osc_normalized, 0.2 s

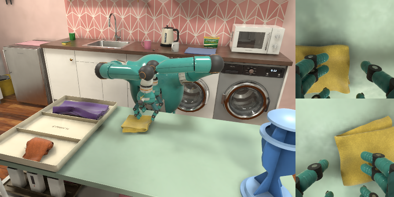R 510 85 876, -6 -2 -100, -2 -100 2, 54, tips 0 -36 145, 12 35 147, -12 35 147. L 431 86 875, 5 -2 -100, 3 100 -2, 54, tips 0 36 146, 12 -35 147, -12 -35 147. Base. Camera 1433 367 1408, -88 -26 -41, -29 96 1

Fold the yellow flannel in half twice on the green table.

[0.023, -0.018, -0.002, 0.000, 0.000, -0.080, 0.18, 0.000, 0.000, 0.000, 0.000, -0.006, 0.000, 0.000, -0.006, 0.000, 0.028, 0.007, 0.001, 0.000, 0.000, -0.080, 0.15, 0.000, 0.000, 0.000, 0.000, 0.000, 0.000, 0.000, 0.006, 0.000, 0.000, 0.000, 0.000]
